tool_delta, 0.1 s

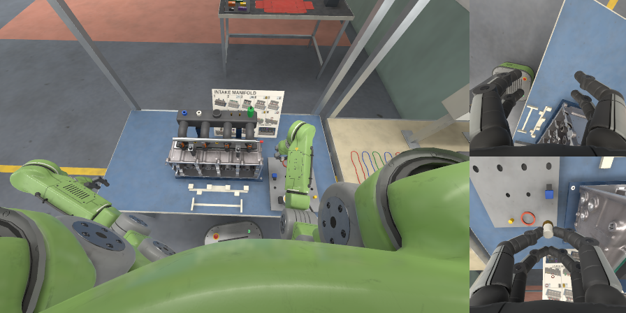R 240 737 383, 2 98 18, -100 1 4, 9, tips 19 -12 146, 18 14 146, -18 6 145, -18 -4 145. L -554 697 163, 1 100 0, -32 0 95, 84, tips 18 50 146, 18 -50 147, -18 -50 147, -18 50 147. Base. Camera 934, 0 89 45, 100 0 0

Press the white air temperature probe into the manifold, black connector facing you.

R477529444499501500491t499525485i500463477m500465475r500534475 L500500500500500500501t500500500i500500500m500500500r500500500 B500500500
